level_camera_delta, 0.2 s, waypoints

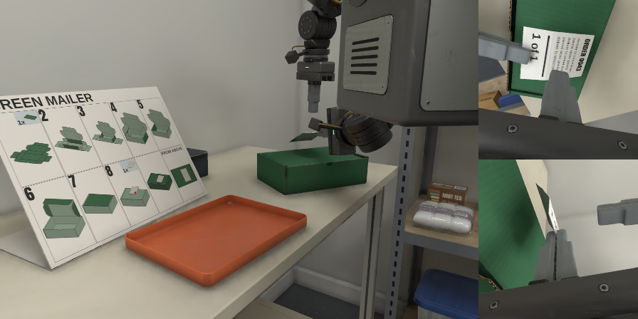R 214 160 967, -24 18 95, -6 -98 16, 0. L 197 104 1016, -1 100 3, -37 -3 93, 0. Base. Camera 308, 0 23 97, 100 1 0

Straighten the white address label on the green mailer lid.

R497522498500500500499 L498511499500500500501 B500500500
